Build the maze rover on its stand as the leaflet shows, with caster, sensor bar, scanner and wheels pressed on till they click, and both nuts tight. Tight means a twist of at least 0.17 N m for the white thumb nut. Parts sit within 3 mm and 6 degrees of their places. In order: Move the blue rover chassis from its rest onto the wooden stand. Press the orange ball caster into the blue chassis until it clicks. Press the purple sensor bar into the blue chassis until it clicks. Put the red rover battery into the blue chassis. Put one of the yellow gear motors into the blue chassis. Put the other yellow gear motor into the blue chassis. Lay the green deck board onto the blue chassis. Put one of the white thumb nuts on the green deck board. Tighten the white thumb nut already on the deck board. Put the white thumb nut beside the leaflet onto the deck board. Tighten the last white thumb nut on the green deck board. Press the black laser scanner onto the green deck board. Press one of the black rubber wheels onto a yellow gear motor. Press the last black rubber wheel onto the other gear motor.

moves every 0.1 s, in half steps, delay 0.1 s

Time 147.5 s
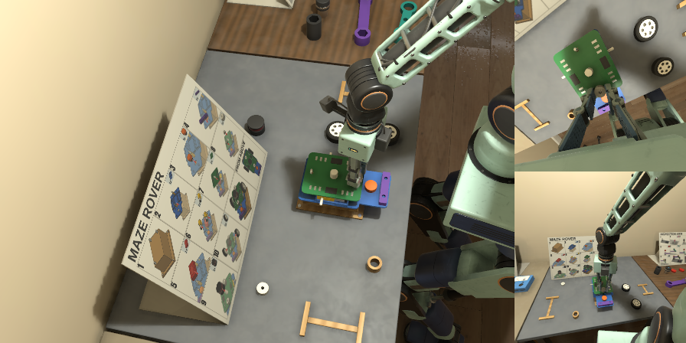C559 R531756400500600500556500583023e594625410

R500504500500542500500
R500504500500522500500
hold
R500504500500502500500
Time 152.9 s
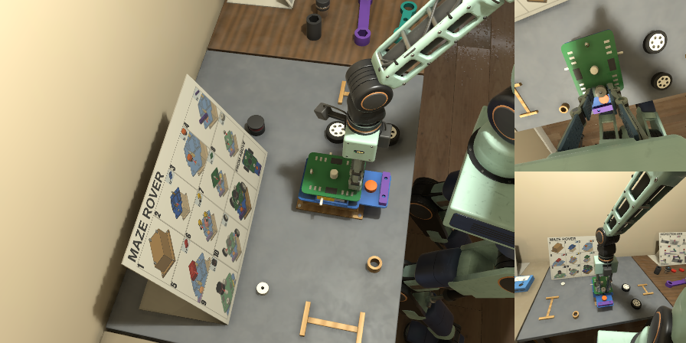C559 R531756400500600500506500600033e594625412

R500500498500404500500
R500500500500402500500e498502514
R500500502500402500500
R500500502500404500500e498502525
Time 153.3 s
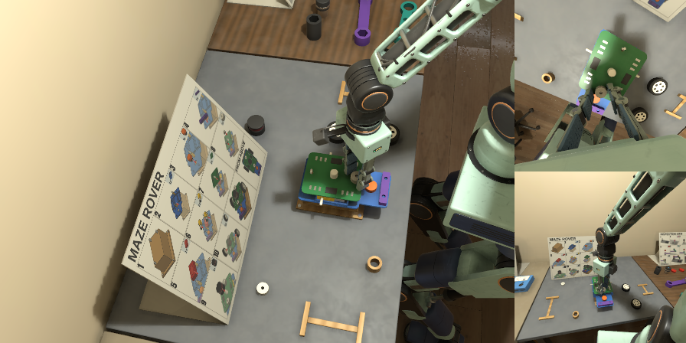C559 R531756400500600500444500583033e593625413

R500500498500406500500
R500500500500404500500e493506546
R500500500500406500500
R500500500500404500500
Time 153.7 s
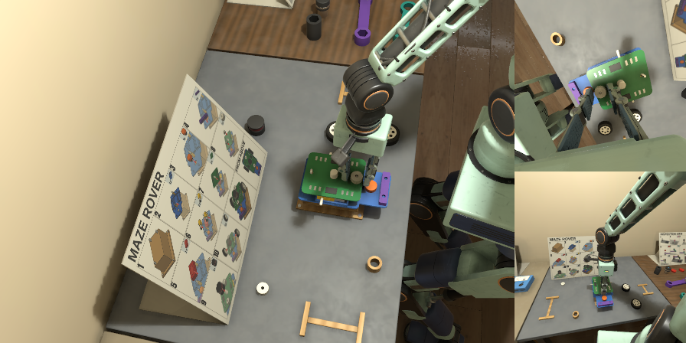C559 R531756400500600500401500515033e592627424

R502502500500406500500
R500502500500404500500
R500500502500408500500
R500500500500430500500
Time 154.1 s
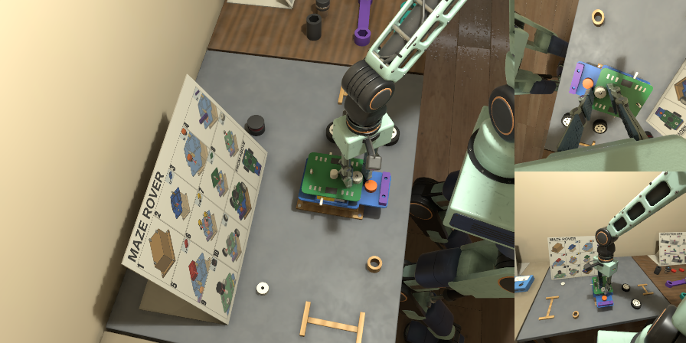C559 R531756400500600500416500445033e588632439

R500500500500456500500
R500500498500478500500
hold
hold
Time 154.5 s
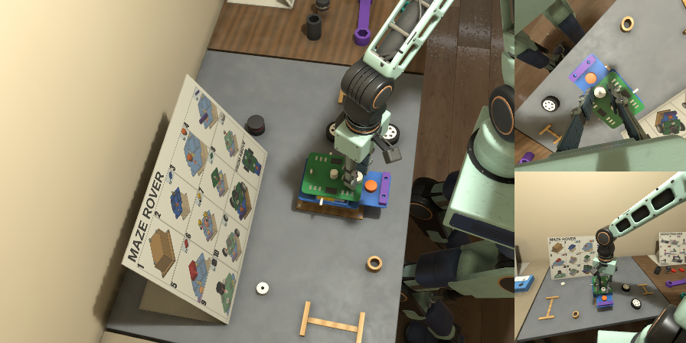C559 R531756400500600500436500423033e587634443

hold
R500500500500502500487
hold
hold
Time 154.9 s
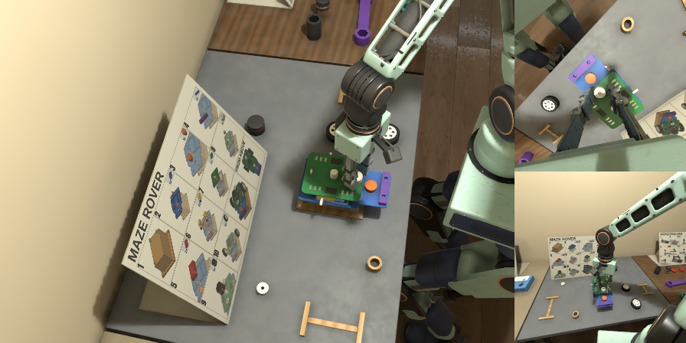C559 R531756401500600500436500424025e587634443

R500500500
hold
hold
R500500500500500500495
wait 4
R500500500500514500500
R500502500500534500500
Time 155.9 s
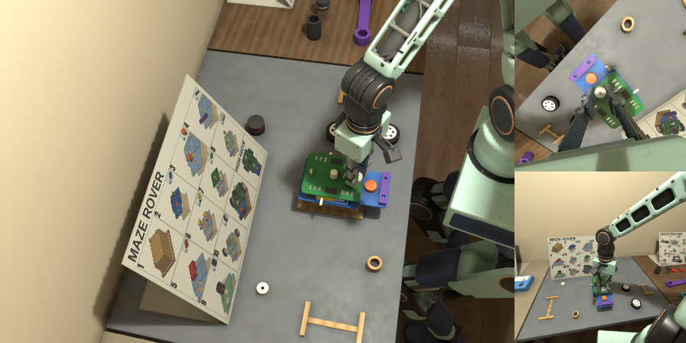C559 R531756401500600500436500424024e587634443

R500502500500562500500
R500500500500584500500
R500500500500592500500
R500500500502594500500
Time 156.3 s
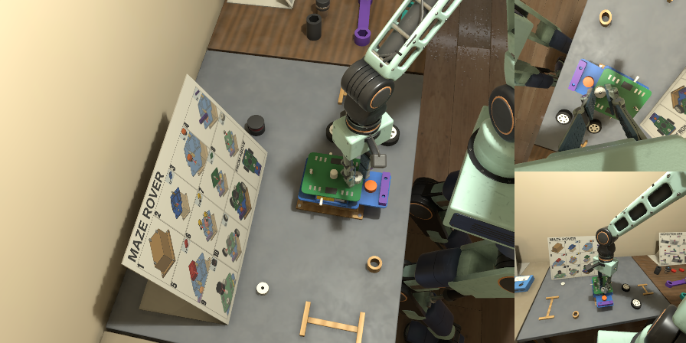C559 R531756401500600499409500459024e589630435

R500500500502594500500
R502500500502596500500
R502500500502596500500
R500500500500590500500
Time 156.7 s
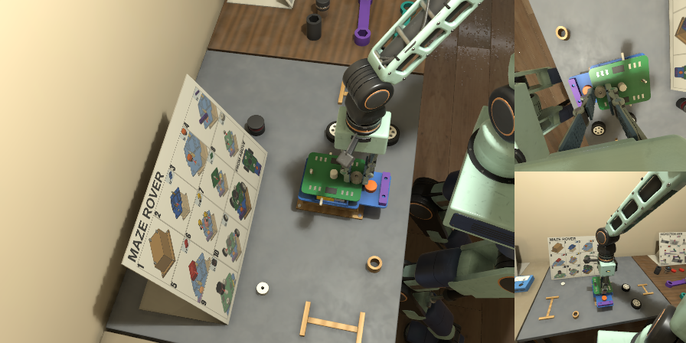C559 R531756400500600499405500530024e592626420

R500500500500570500500
R500500500500544500500
R500500500500522500500
hold
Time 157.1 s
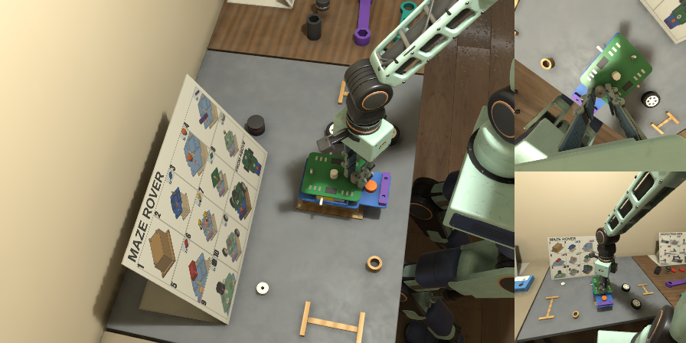C559 R531756400500600500435500576024e593625414

hold
R500500500500516500500
R500500500500534500500
R500500500500558500500
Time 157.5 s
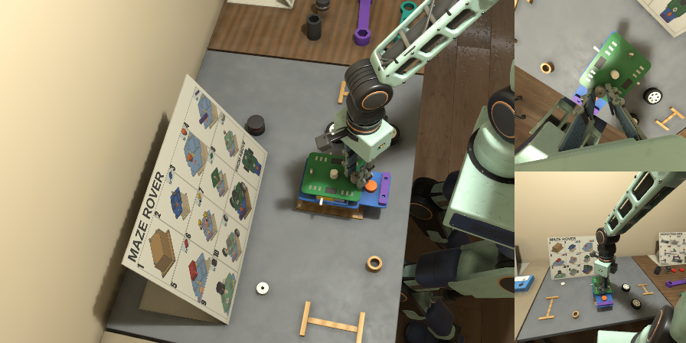C559 R531756400500600500439500580024e593625414

R500500500500580500500
R500500500500590500500
R500500500500590500500
R500500500500590500500
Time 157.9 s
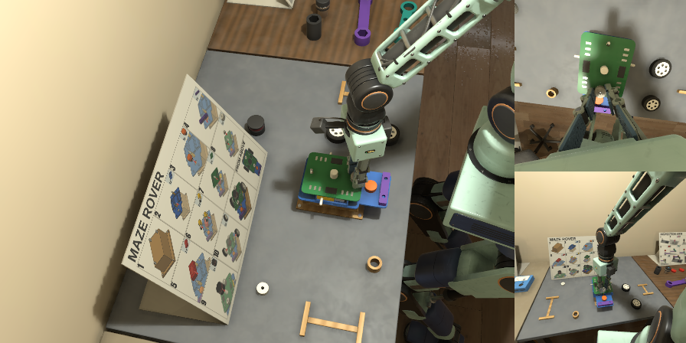C559 R531756400500600500499500600024e594625411

R502500500500588500500
R500500500500590500500
R500500500500586500500
R500500500500568500500
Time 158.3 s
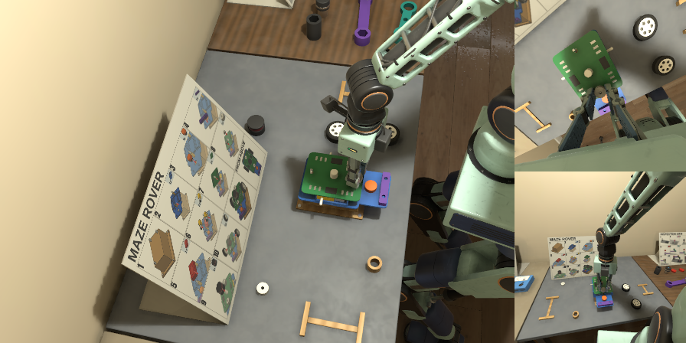C559 R530756400499600500562500578024e594625410

R500500500500544500500
R500500498500522500500
R500500498500506500500
hold
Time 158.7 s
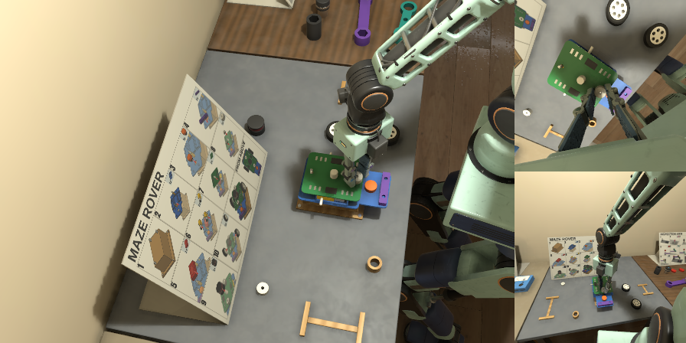C559 R530756400500600500582500558024e594625410

hold
R500500498500516500500
R500500498500534500500
R500498498500558500500
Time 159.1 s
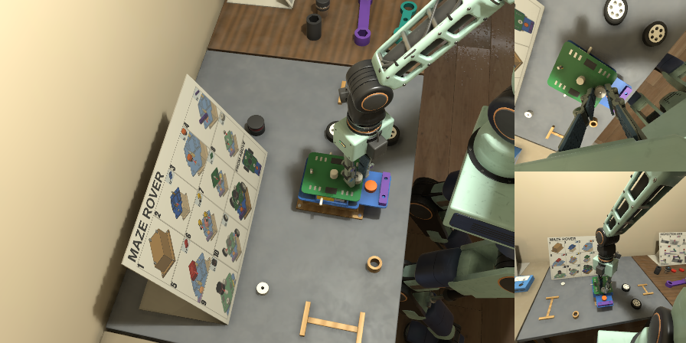C559 R530756400500600500585500553024e594625410

R502498498498578500500
R502498498498588500500
R502498498500590500500
R500500498500590500500
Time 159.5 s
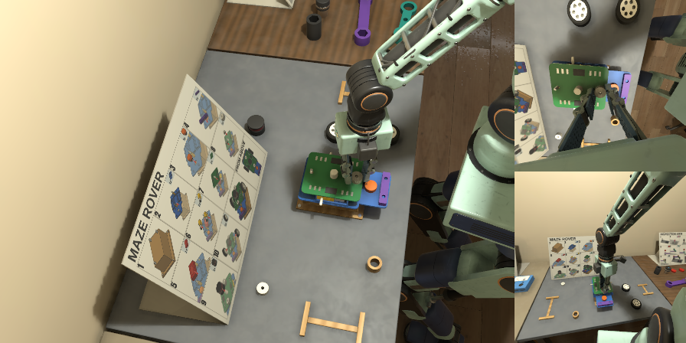C559 R530756400500600500600500501024e594625409

R500500500498590500500
R500500500498590498500
R500500498500586498500
R500500498500566500500
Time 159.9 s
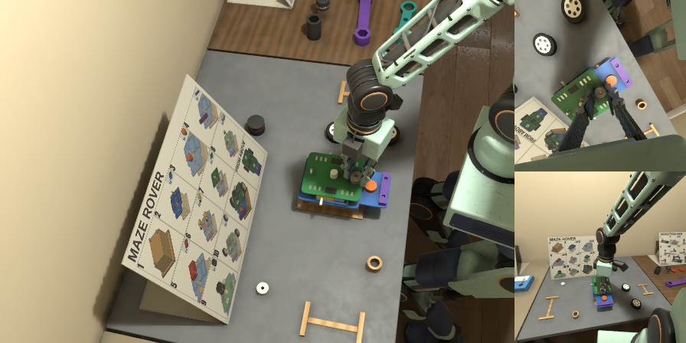C559 R530756401500600500573500431024e593625409

R500498498500544500500
R500498498500522500500
hold
R500500500
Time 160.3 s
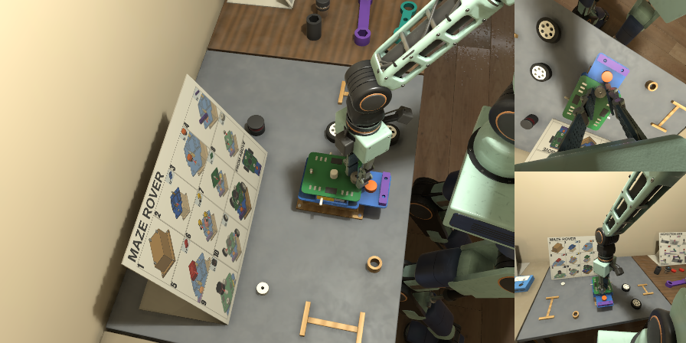C559 R530756401500600501550500413024e593625409

hold
R500500500498500500515
R500498498500500500509
hold
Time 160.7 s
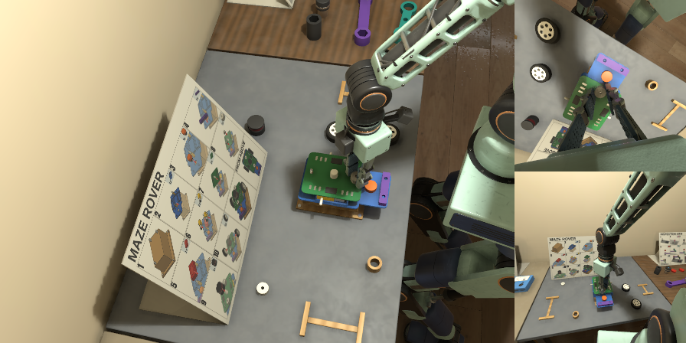C559 R530756401500600500550500413031e594625409

R500500500
hold
hold
R500500500500484500500
R498500500500464500500
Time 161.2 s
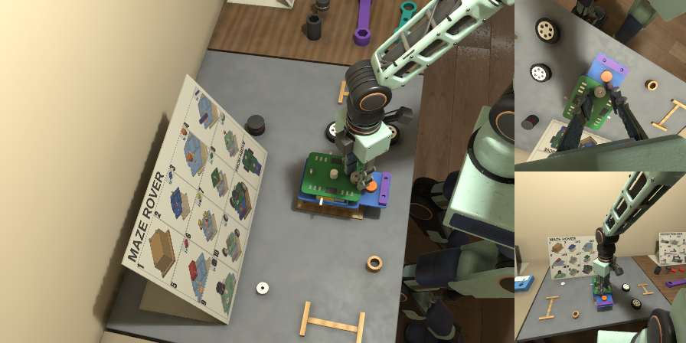C559 R530756400500600500552500414033e593625409

R500498500500438500500
R500498500500412500500
R500500500500402500500
R500500500500398500500
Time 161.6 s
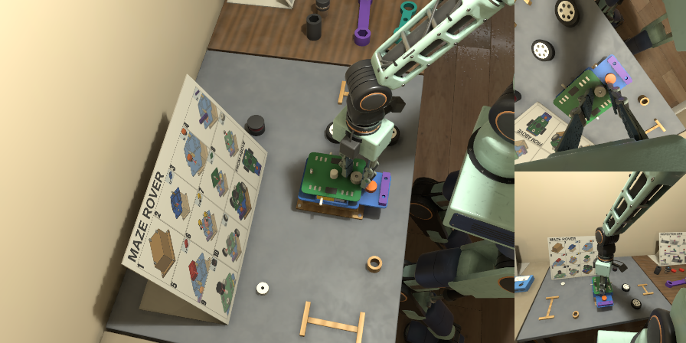C559 R530756400500600500588500452033e594625409

R500500500500398500500e501500508
R502500500500400500500
R500500502500400500500
R500500498500400500500
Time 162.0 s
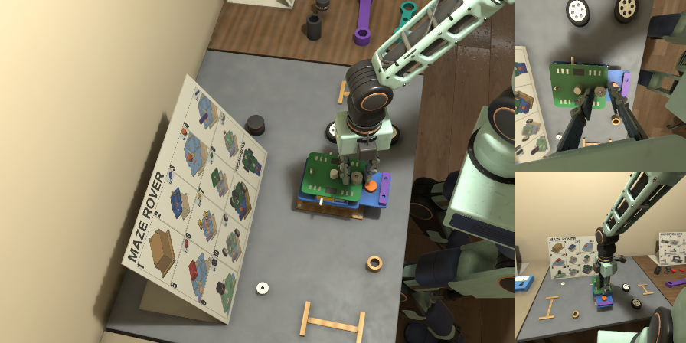C559 R530756400500600500596500527033e594625409

R500500500500400500500
R500500500500400500500
R500500500500398500500
R500500500500398500500
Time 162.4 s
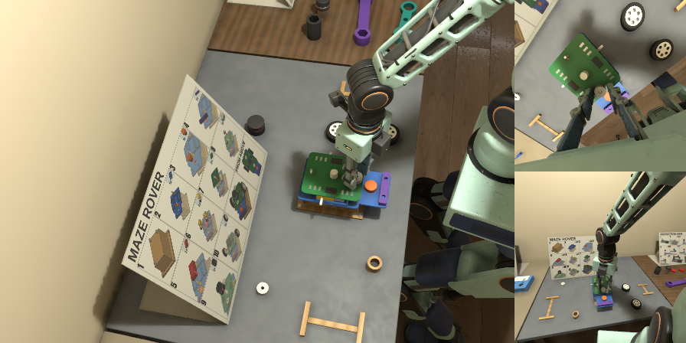C559 R531756400499600500550500587033e594625410

R500500500500402500500
R500500500502400500500
R500500500502400500500e496502517
R500500500500400500500
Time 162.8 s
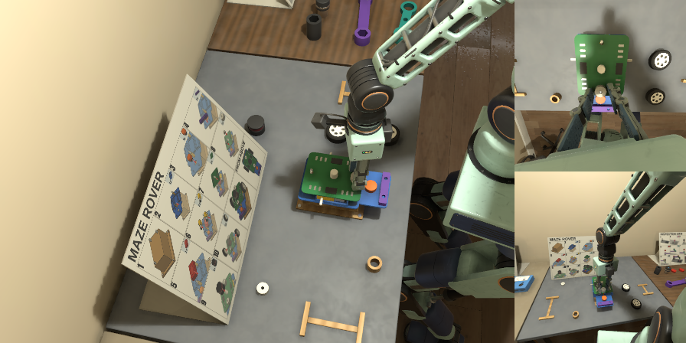C559 R531756400500600500476500597033e594625411

R500500502500398500500
R500500498500398500500
R500500500500400498500
R500500502500400500500
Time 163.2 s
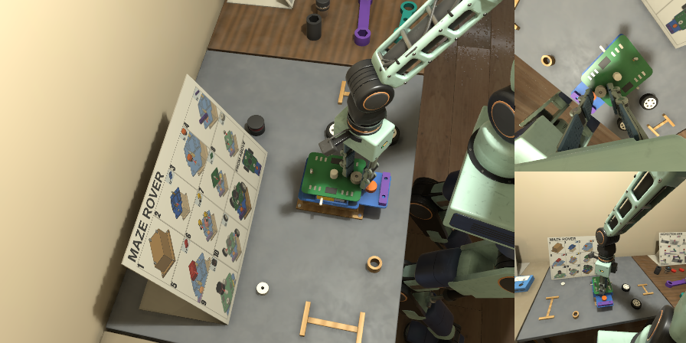C559 R531756400500600500421500561033e594625414

R500500500500400500500
R500500498500400500500e490510554
R498500500500402500500
R500500502500404500500
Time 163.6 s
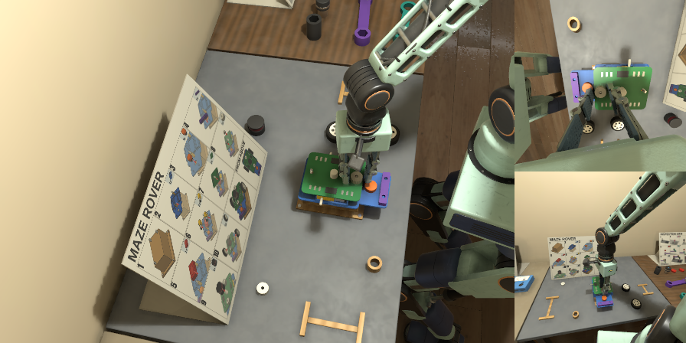C559 R531756400500600500401500489033e592627422

R502500500500426500500
R500500500500456500500
R500500498500478500500
hold
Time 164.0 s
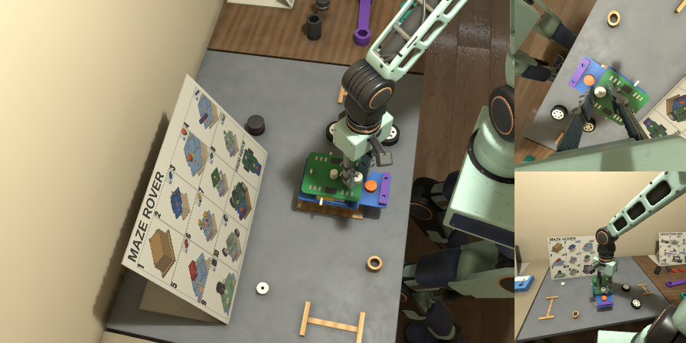C559 R531756401500600500422500438033e590630433

hold
R500500500500502500487
hold
hold
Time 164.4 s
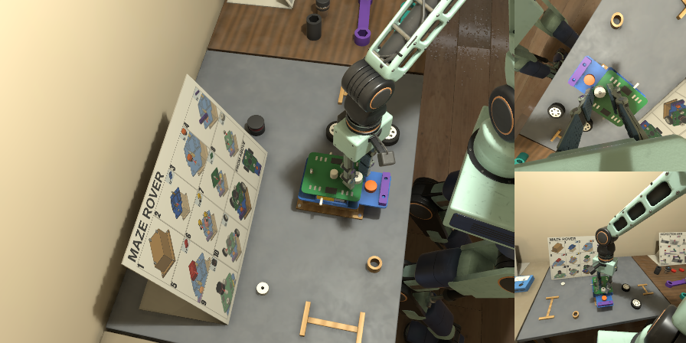C559 R531756400500600500423500436031e590630434

hold
hold
hold
R500502500500516500496
R500504500500534500500
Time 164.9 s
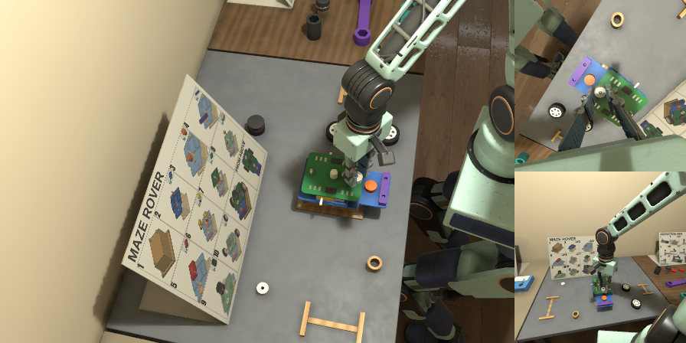C559 R531756401500600500420500439024e590630433

R500504500500562500500
R500506500500584500500
R500504500502594500500
R500504500502598500500
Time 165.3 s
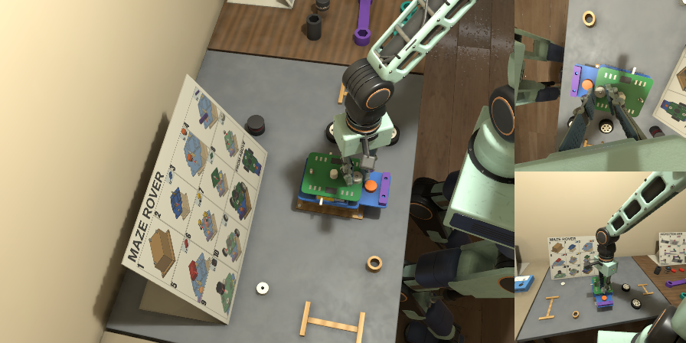C559 R531756400500600499400500492024e592627422

R500504500502596500500
R500504500500596500500
R500504500500596500500
R502504500500594500500
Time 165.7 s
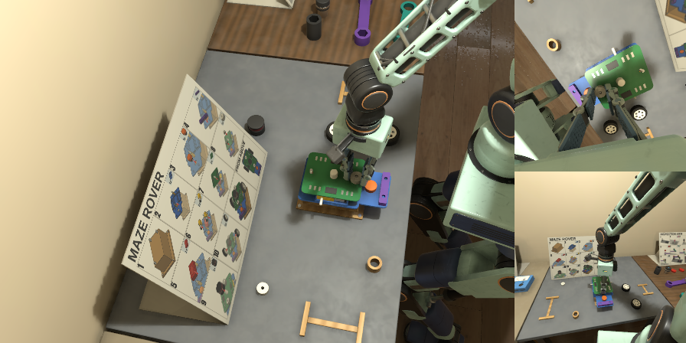C559 R531756400500600500415500553024e593626415

R502504500500574500500
R502504500500548500500
R502504500500524500500
hold
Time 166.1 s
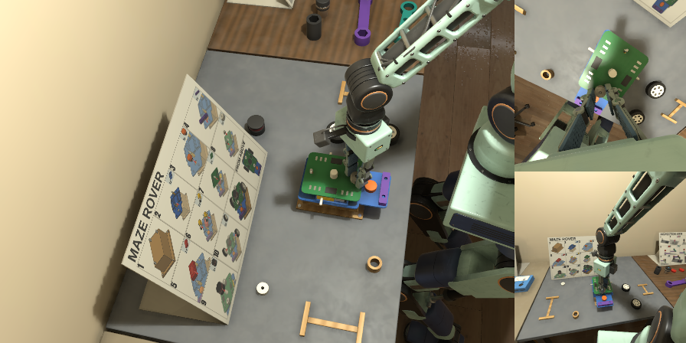C559 R531756400500600500448500586023e593625412

hold
R502504500500516500500
R502504500500534500500
R502504500500556500500
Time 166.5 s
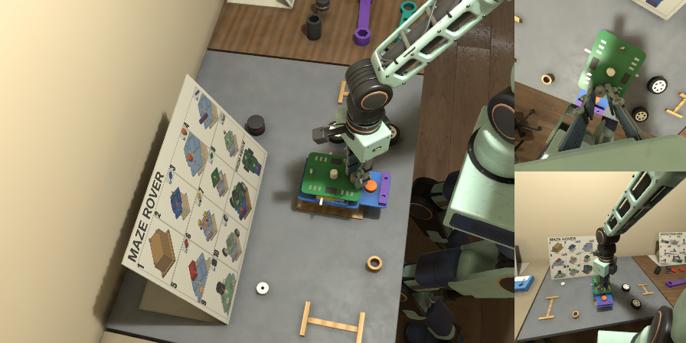C559 R531756400500600500461500592023e594625411

R502504500500574500500
R502504500500584500500
R502504500500586500500
R502502500500584500500
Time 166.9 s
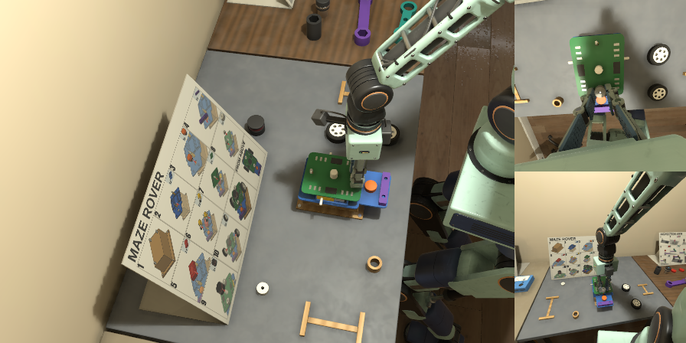C559 R531756400499600500513500599023e594625410

R502502500500584498500
R502502500500586498500
R502502498500580500500
R502502498500564500500
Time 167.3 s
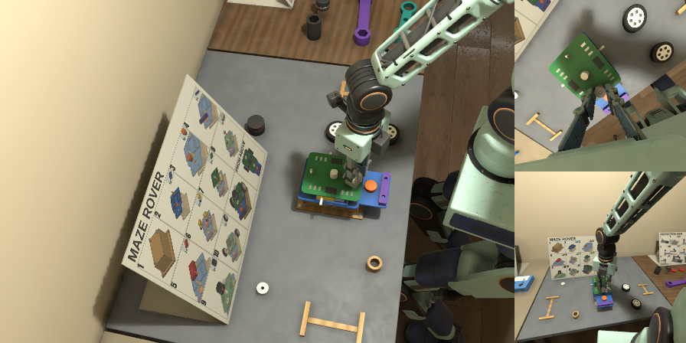C559 R530756400500600500569500572023e594625410

R502502498500544500500
R502502498500522500500
hold
hold
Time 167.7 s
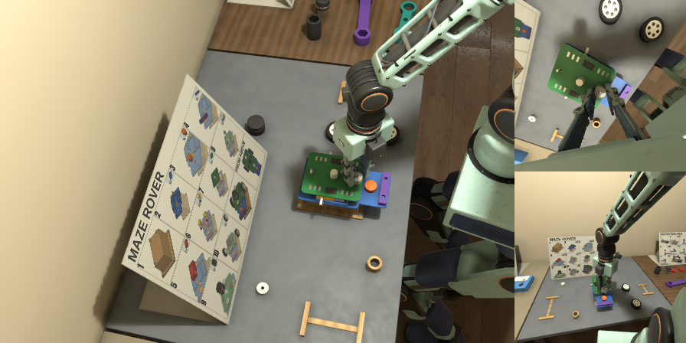C559 R530756400500600501587500550023e594625409

R500502498498514500500
R500502498498534500500
R500502498500556500500
R500502498500574500500
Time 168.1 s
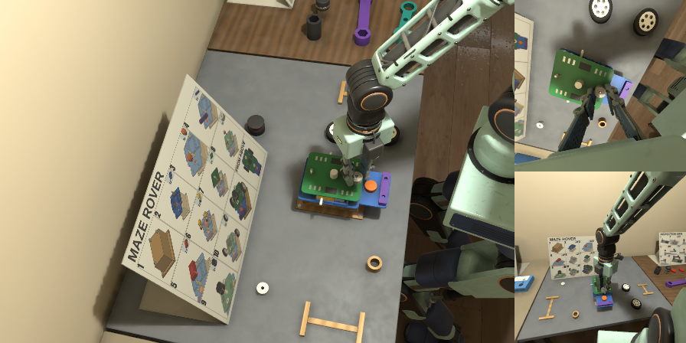C559 R530756400500600501596500526023e594625409

R500504498498582500500
R500504498498584500500
R500504498500584500500
R500504498500584500500
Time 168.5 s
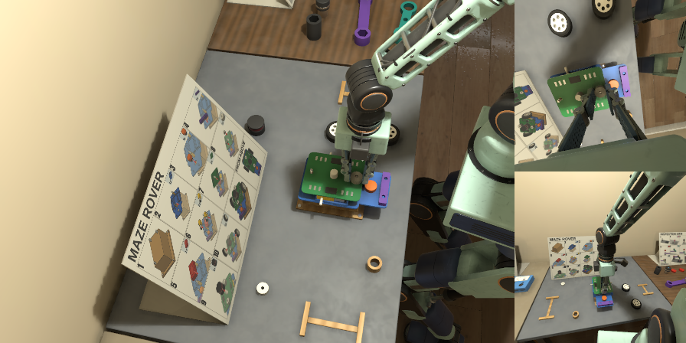C559 R530756400500600500596500472023e594625409

R500504498500584500500
R500504498498582500500
R500504498498564500500
R500504498500544500500
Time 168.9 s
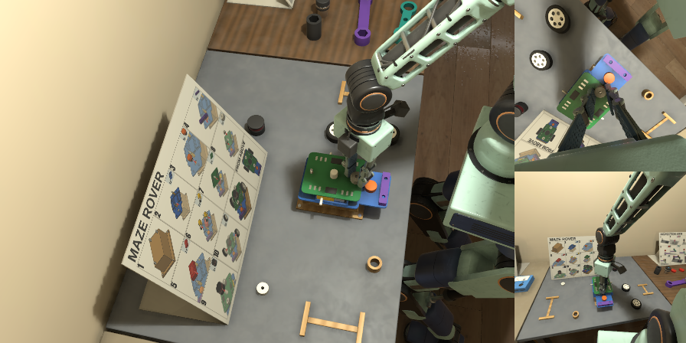C559 R530756401500600500558500419023e594625409

R500504498500522500500
hold
hold
R500504498500500500515
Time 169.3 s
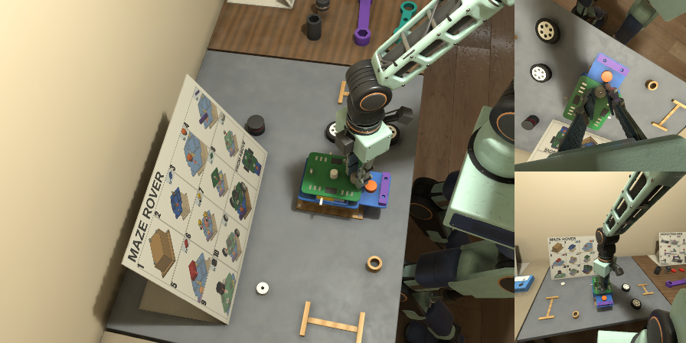C559 R530756401500600500550500413023e593625408

R500504498500500500509
hold
hold
hold
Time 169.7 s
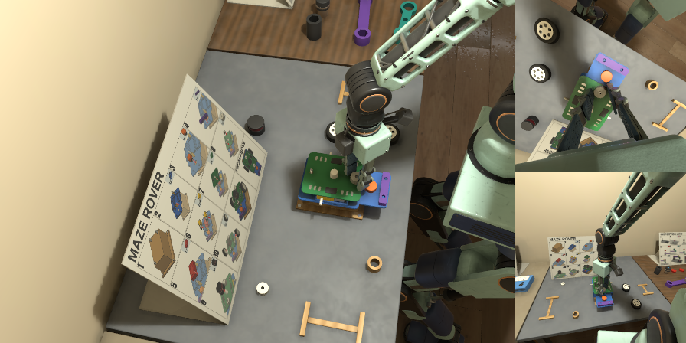C559 R530757400500600500550500413033e593625409

hold
R500498500500484500500
R500496500500464500500
R500498500500436500500
R500500500500412500500
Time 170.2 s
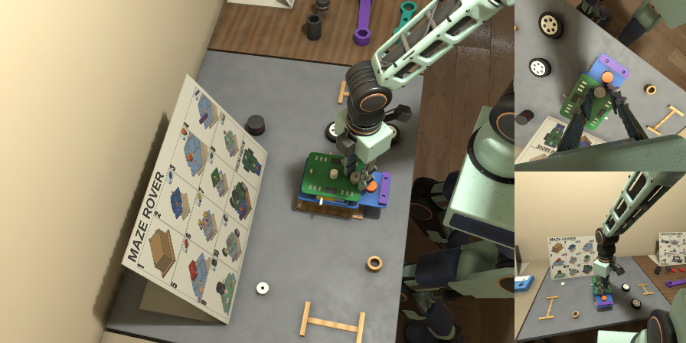C559 R530756400500600500561500421033e594625408

R500500500500402500500
R500500500500400500500
R500500500500400500500e498500510
R498500500500402500500
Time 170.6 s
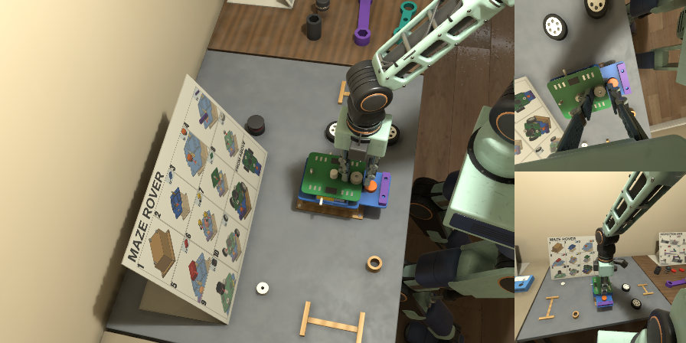C559 R530756400500600500598500480033e594625408

R498500502500400500500
R500500500500398500500
R500500500500400500500
R500500500500400500500
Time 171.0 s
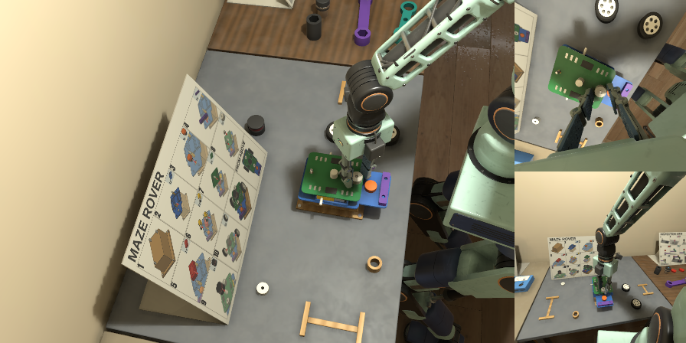C559 R530756400500600500584500554033e594625410

R500500500500400500500
R500500500500400500500
R500500500500400500500
R500500500502400500500
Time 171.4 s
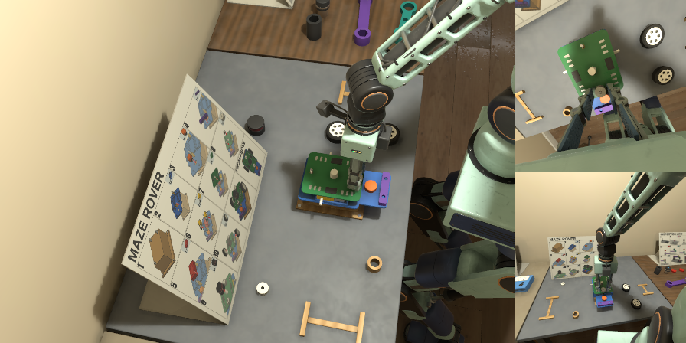C559 R531756400500600500514500599033e594625410

R500500500502400500500
R500500500500400500500
R500500500500400500500e500502514
R502500500500400500500
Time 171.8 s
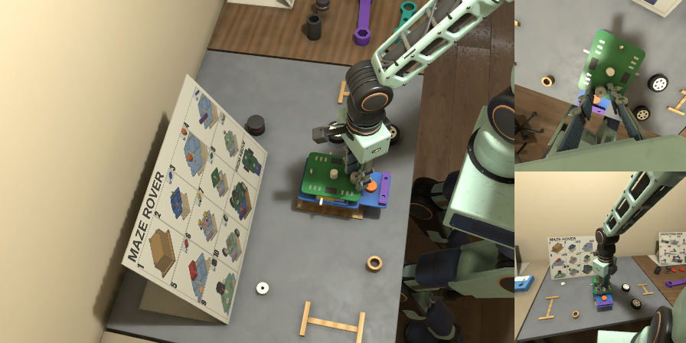C559 R531756400500600500442500581033e593625412

R502500502500400500500
R502500500500400500500
R500500500500400500500
R500500500500398500500
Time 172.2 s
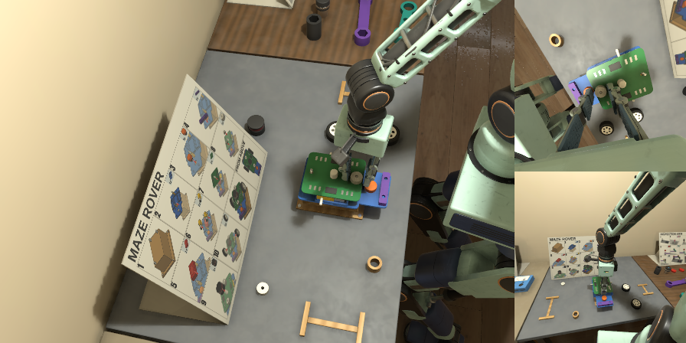C559 R531756400500600500402500518033e593626415

R500500500500398500500e491508548
R500500500500404500500
R498500500500428500500
R500500500500454500500
